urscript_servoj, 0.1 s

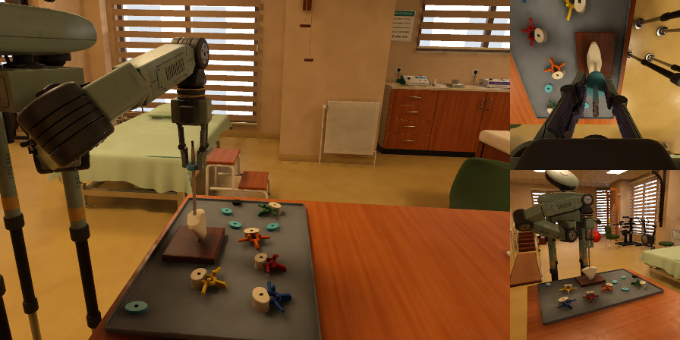R joints 48 106 -57 131 -56 102 -11, 499 117 245, 0 0 -100, -98 -21 0, 27. Torso joints 619. Base. Camera 874 -642 501, -26 91 -32, 96 29 2
servoj([0.8319, 1.8479, -1.0036, 2.2783, -0.9806, 1.7839, -0.1860])
rq_move(197)
set_torso([0.619])
set_base([0.000, 0.000, 0.0000])

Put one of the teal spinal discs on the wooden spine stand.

servoj([0.8558, 1.8666, -1.0370, 2.2980, -0.9894, 1.7407, -0.2056])
rq_move(200)
set_torso([0.618])
